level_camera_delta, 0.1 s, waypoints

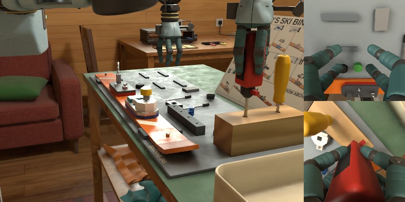R 198 133 651, 1 100 1, -40 2 -91, 17, tips 19 -16 129, 19 17 129, -19 19 131, -19 -19 131. L 60 211 1142, 0 100 0, 34 0 -94, 39, tips 19 28 131, 19 -28 131, -19 -28 131, -19 28 131. Base. Camera 1140, 0 30 95, 100 0 0

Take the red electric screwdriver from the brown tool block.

R499452501500500500486t500522489i500465478m500459474r500540474 L500500501500500500501t500500500i500499500m500500500r500500500 B500500500
